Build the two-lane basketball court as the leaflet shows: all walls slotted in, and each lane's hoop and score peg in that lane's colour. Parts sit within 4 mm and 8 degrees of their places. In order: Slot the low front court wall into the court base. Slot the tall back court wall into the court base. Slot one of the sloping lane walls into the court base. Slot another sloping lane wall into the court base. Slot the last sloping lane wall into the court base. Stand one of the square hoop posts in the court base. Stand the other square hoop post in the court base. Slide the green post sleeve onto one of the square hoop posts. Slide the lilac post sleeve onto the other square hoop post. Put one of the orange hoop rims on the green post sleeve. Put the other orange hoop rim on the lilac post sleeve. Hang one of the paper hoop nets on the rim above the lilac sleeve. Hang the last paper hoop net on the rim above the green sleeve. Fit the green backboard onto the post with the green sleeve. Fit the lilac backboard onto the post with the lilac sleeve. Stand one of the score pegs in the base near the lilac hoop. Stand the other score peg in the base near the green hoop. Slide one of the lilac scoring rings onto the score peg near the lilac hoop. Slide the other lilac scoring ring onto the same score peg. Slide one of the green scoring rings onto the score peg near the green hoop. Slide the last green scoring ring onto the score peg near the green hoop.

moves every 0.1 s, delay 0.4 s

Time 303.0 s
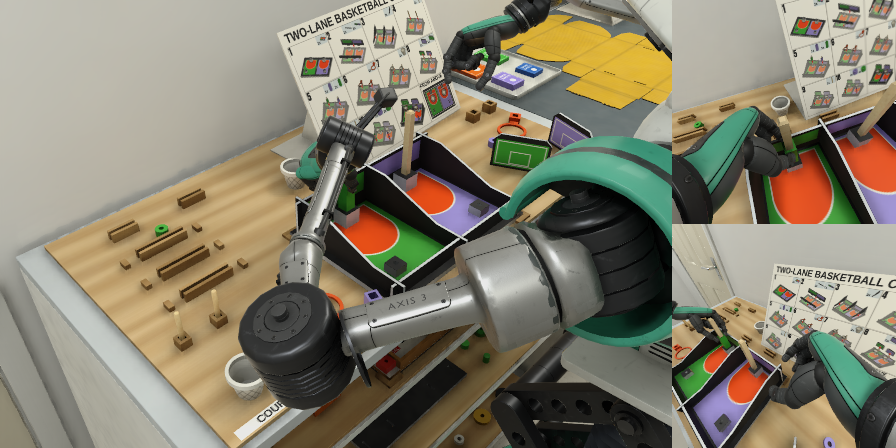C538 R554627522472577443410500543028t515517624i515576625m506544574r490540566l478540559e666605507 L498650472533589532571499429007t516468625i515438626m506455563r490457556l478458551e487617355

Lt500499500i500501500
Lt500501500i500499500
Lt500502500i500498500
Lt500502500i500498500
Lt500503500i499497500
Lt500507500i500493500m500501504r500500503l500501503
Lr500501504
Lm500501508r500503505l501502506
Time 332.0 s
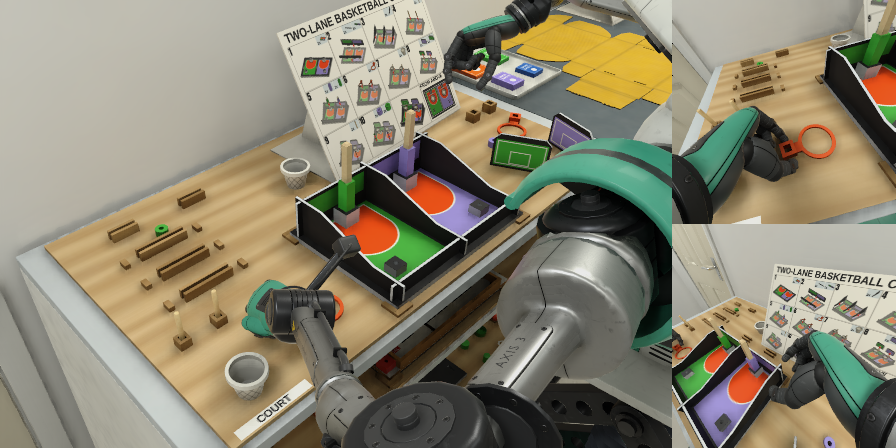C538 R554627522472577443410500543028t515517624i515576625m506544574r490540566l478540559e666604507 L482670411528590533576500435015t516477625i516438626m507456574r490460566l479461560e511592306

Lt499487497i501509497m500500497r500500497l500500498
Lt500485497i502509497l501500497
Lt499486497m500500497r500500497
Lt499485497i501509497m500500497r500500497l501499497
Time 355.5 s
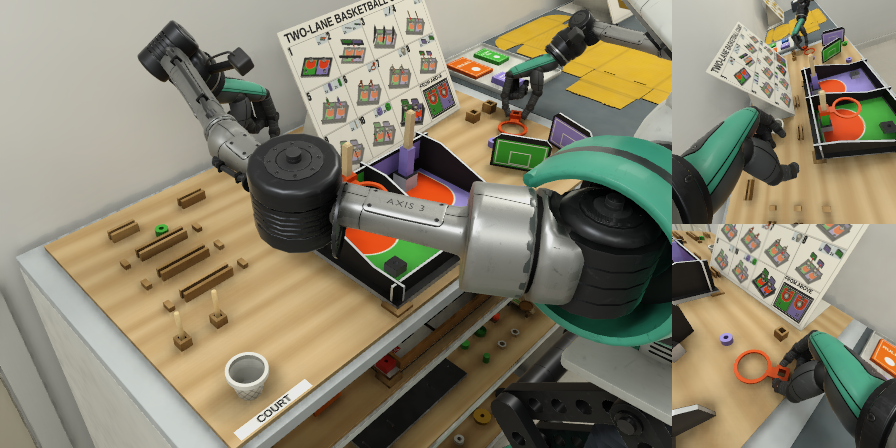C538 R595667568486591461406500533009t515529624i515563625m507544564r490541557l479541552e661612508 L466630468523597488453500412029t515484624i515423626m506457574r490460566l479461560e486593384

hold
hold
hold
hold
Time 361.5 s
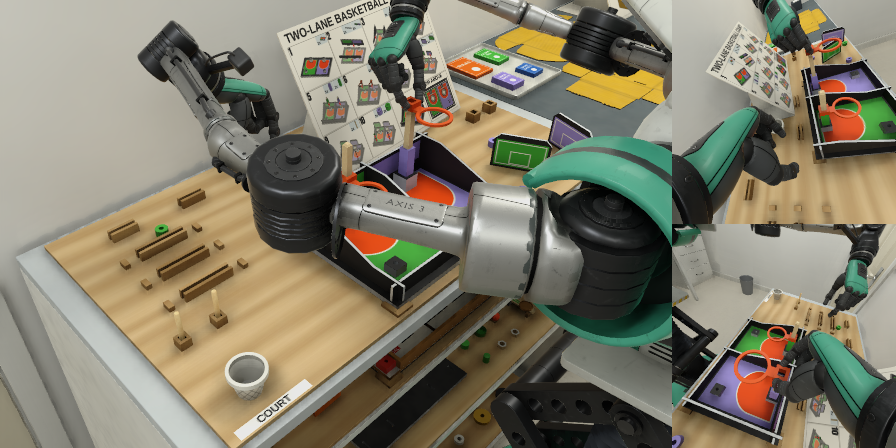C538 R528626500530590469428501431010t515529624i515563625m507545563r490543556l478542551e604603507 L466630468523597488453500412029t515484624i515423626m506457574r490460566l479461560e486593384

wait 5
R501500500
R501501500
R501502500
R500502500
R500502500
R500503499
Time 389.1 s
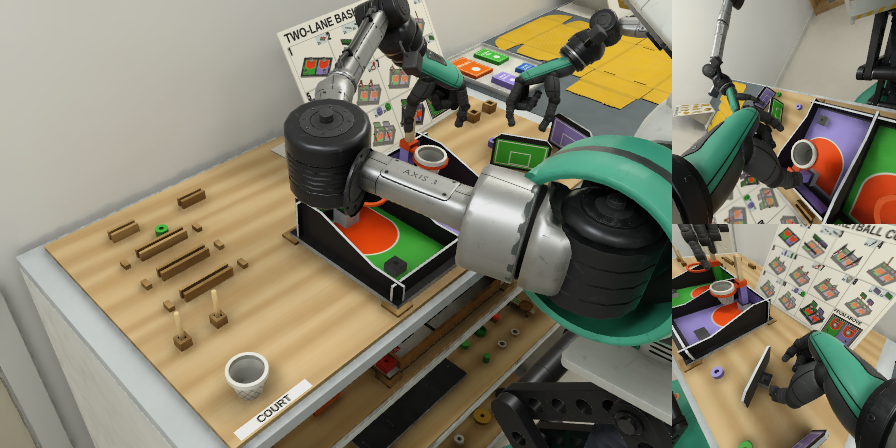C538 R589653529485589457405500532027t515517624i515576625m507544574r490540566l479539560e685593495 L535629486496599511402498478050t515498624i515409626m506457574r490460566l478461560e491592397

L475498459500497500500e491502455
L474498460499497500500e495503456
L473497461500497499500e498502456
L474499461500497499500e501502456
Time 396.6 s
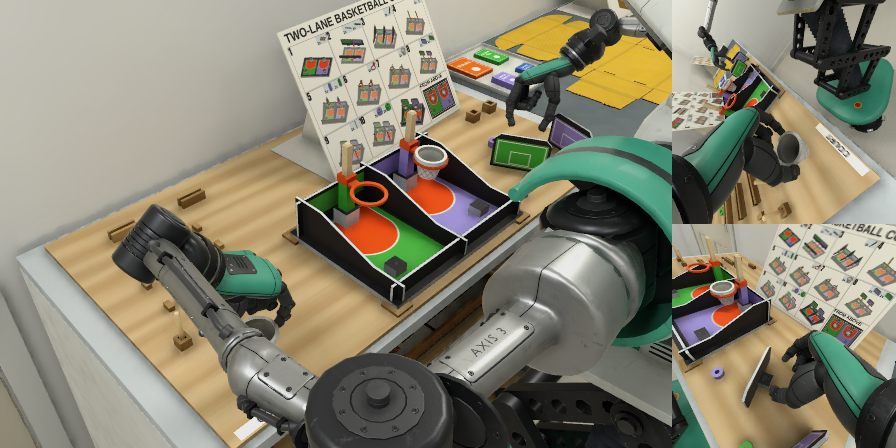C538 R589653529485589457405500533027t515517624i515576625m507544574r490540566l479539560e685593495 L472649393493599510415499447034t515487625i515420625m506456564r490458557l478459552e502594314

L514484524501503500500
L514485525500503500500
L515487526500504500500e487499518
L514488527501504500500e488498519
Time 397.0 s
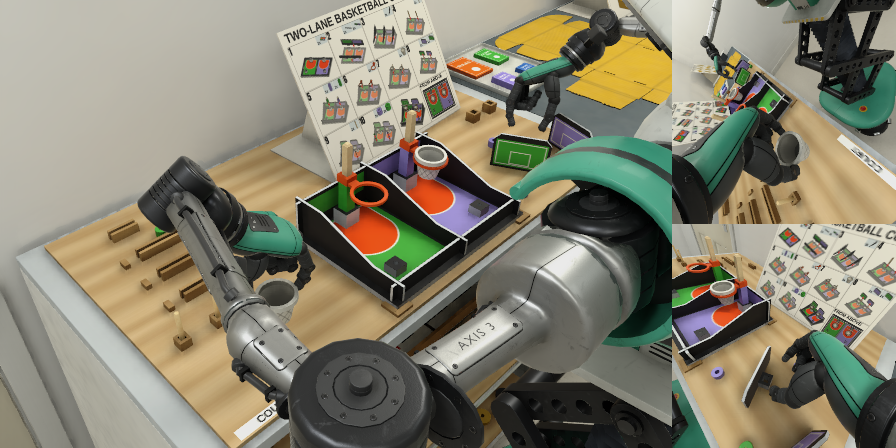C538 R589653529485589457405500532027t515517624i515576625m507544574r490540566l479539560e685593495 L478640404494599511412500452034t515487625i515420625m506456564r490458557l478459552e498595319

L514490527501504500500e488498520
L515494527500504500500
L515494528500504500500
L514495528500504500500
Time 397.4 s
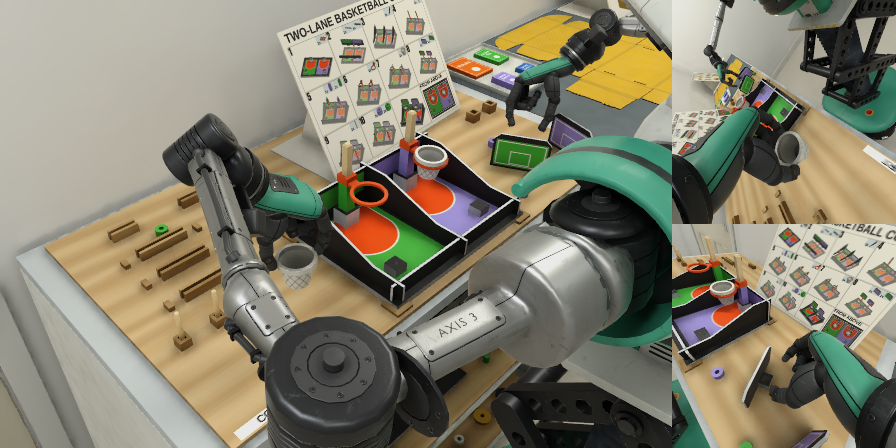C538 R589653529485589457405500532027t515517624i515576625m507544574r490540566l479539560e685593495 L484635414495599511410500457034t515487625i515420625m506456564r490458557l478459552e493595326

L514495528500504500500
L515495528501503500500
L514495528501503500500
L514496528500504500500
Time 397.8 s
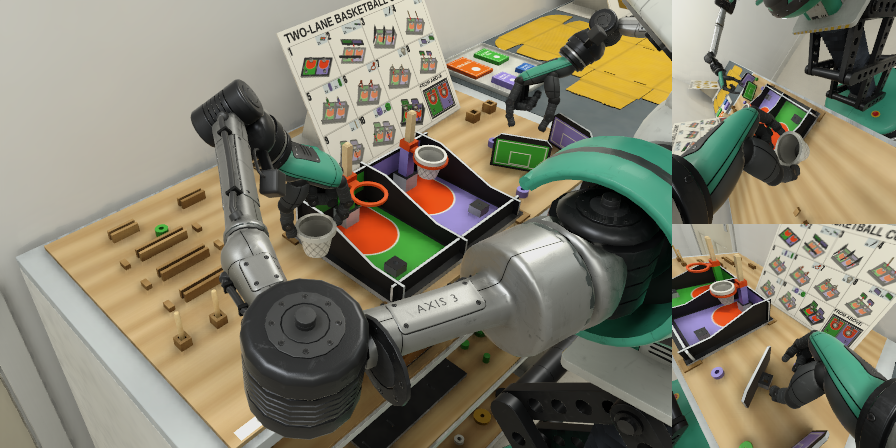C538 R589653529485589457405500532027t515517624i515576625m507544574r490540566l479539560e685593495 L491632427495599511407500463034t515487625i515420625m506456564r490458557l478459552e488595336

L514496529500504500500e494497530
L515495529501504500500e496496529
L514495528501504500500e497497529
L514496527501504500500e498498529
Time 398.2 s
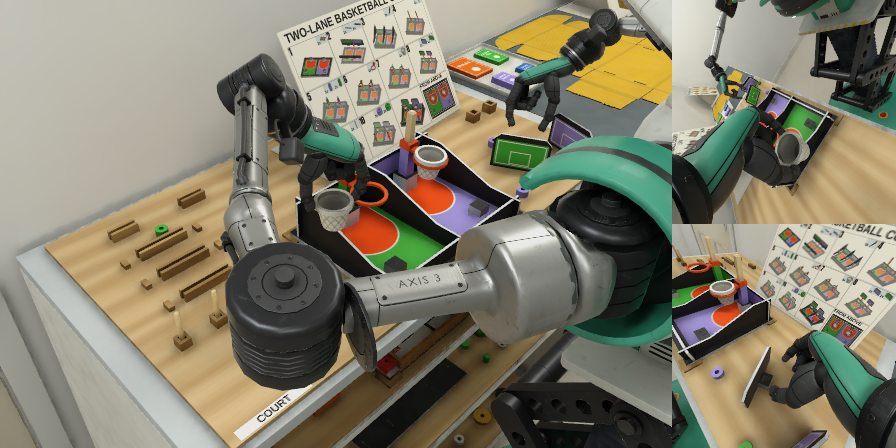C538 R589653529485589458405500533027t515517624i515576625m507544574r490540566l479539560e685593495 L496630438496599512406500467034t515487625i515420625m506456564r490458557l478459552e484595349

L513500525500503500500
L511502522500503500500
L509506518
L508508514501502500500
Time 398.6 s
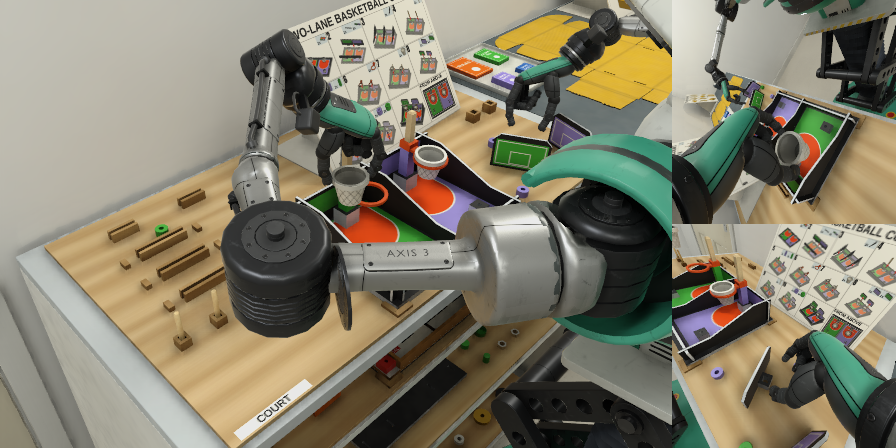C538 R589653529485589457405500532027t515517624i515576625m507544574r490540566l479539560e685594495 L503629452497599512403500474034t515487625i515420625m506456564r490458557l478459552e483594362

L507509512501502500500
L506509511
L505509509500501501500
L503510505
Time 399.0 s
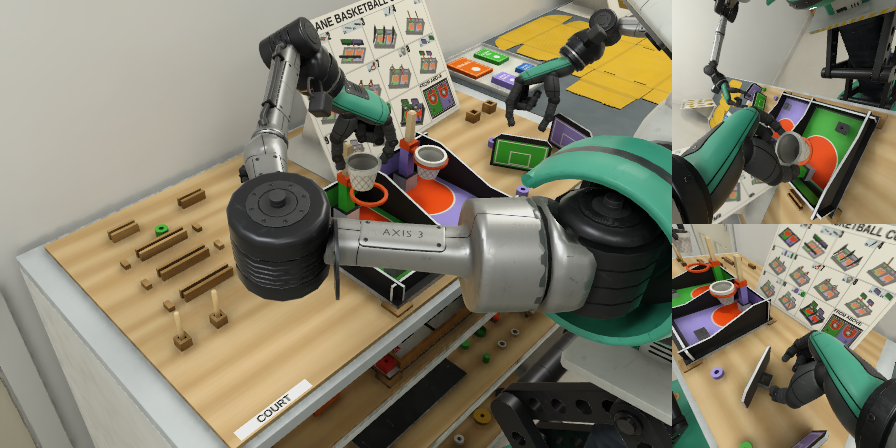C538 R589653529485589457405500532027t515517624i515576625m507544574r490540566l479539560e685593495 L506630459497599512403500477034t515487625i515420625m506456564r490458557l478459552e483595370

L501510501
L500509499
L500507499
L500506500
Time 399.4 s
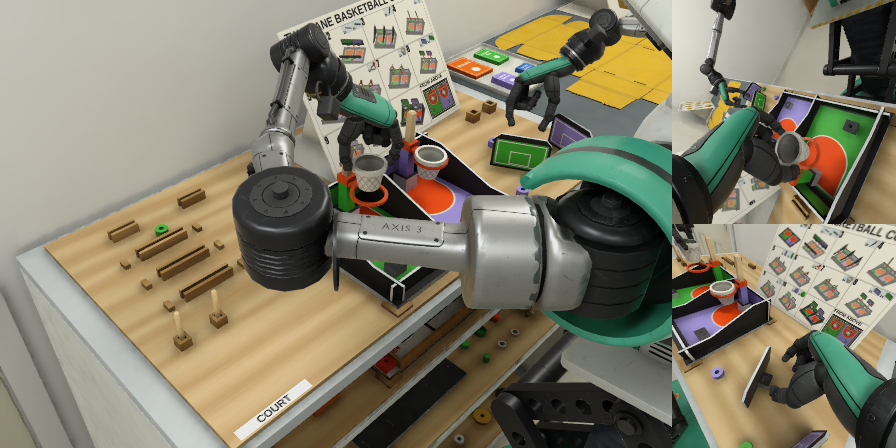C538 R589653529485589457405500533027t515517624i515576625m507544574r490540566l479539560e685593495 L509634464497599512402500479034t515487625i515420625m506456564r490458557l478459552e484596374

hold
L500501500
hold
hold
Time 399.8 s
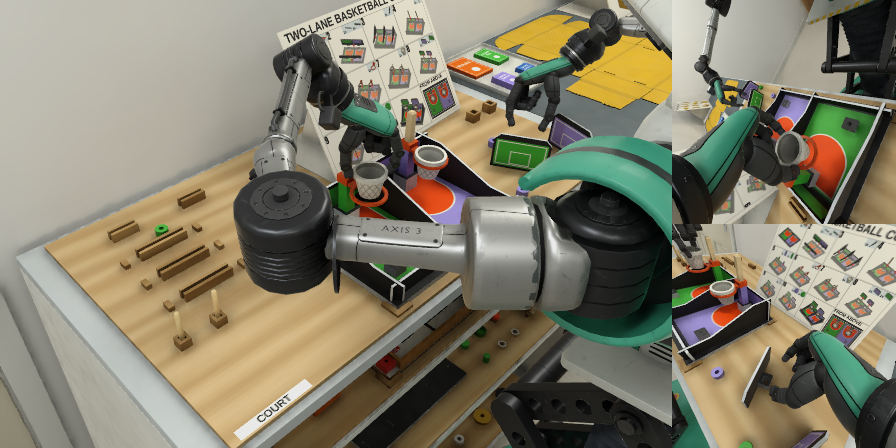C538 R589653529485589457405500532027t515517624i515576625m507544574r490540566l479539560e685593495 L509638464497599512402500479034t515487625i515420625m506456564r490458557l478459552e484598374

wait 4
L500501500e500497500
L500503500
L500505500
L500507500
L500506500
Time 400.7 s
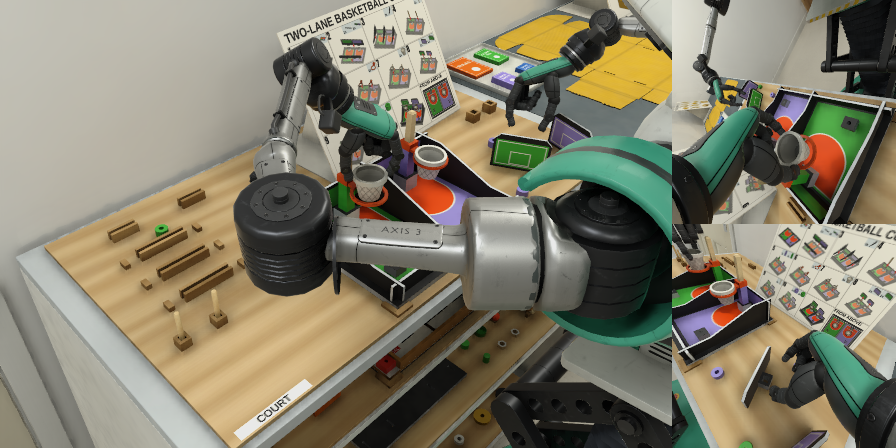C538 R589653529485589457405500532027t515517624i515576625m507544574r490540566l479539560e685593495 L509639464497599512402500479034t515487625i515420625m506456564r490458557l478459552e484598374

L500506500
L501506500
L501506500
L500506500
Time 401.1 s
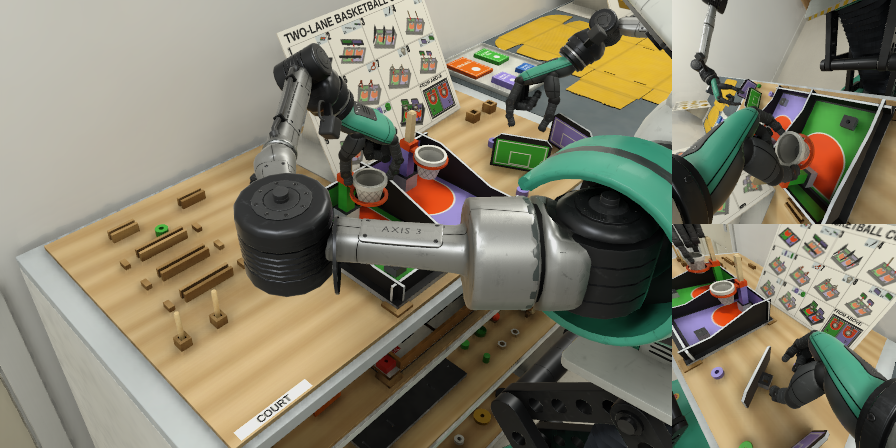C538 R589653529485589457405500533027t515517624i515576625m507544574r490540566l479539560e685593495 L509642464497599512402500479034t515487625i515420625m506456564r490458557l478459552e484598374

L500506500
L500504500
L500503500
hold
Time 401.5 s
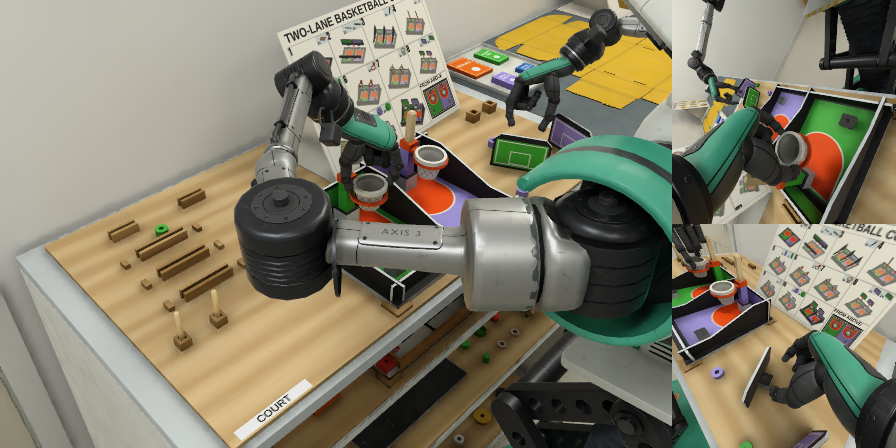C538 R589653529485589457405500532027t515517624i515576625m507544574r490540566l479539560e685593495 L509645464497599512402500479034t515487625i515420625m506456564r490458557l478459552e484600374

hold
hold
hold
hold
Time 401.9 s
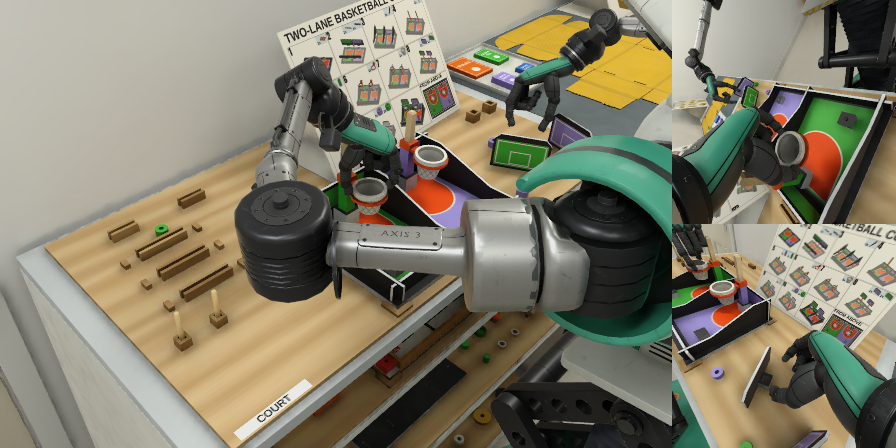C538 R589653529485589457405500532027t515517624i515576625m507544574r490540566l479539560e685593495 L509646464497599512402500479034t515487625i515420625m506456564r490458557l478459552e484600374

Lt501496500i500504500
Lt500499500i500501500
Lt500501500i500499500
Lt500502500i500498500
Lt500502500i500498500
Lt500503500i500497500
Lt500508500i500492500m500501504r500501502l500501502
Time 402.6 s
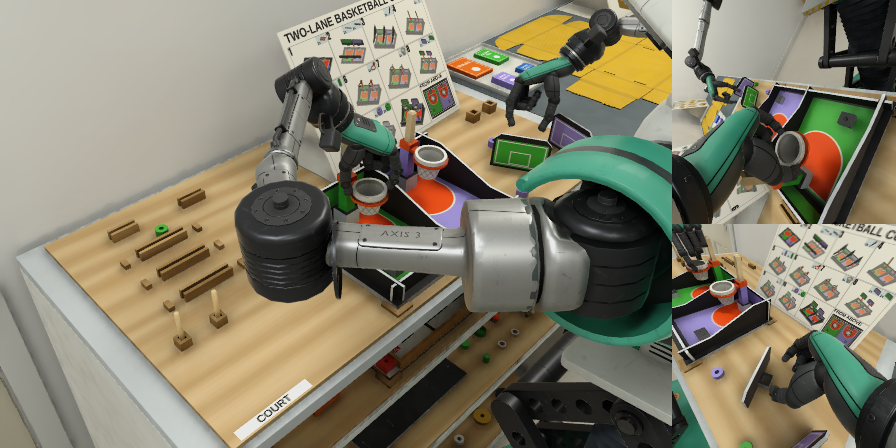C538 R589653529485589457405500533027t515517624i515576625m507544574r490540566l479539560e685593495 L509646464497599512402500479036t515488625i515419625m506456564r490458557l478459552e484600374

Lt500508500i500492500m500500506r500501504l500501504
Lm500501507l500501503
Lm500500506l501502503
Lr500500502l501501503
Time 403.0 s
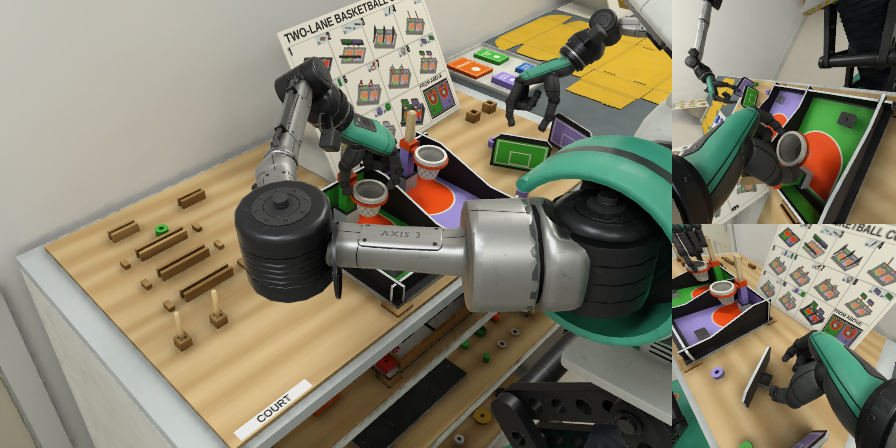C538 R589653529485589457405500533027t515517624i515576625m507544574r490540566l479539560e685593495 L509646464497599512402500479041t515492625i515415625m506456565r490458558l478459552e484600374

Ll501501503
Lm500500501r500500502
Lr500500502l500500502
Lr500500502
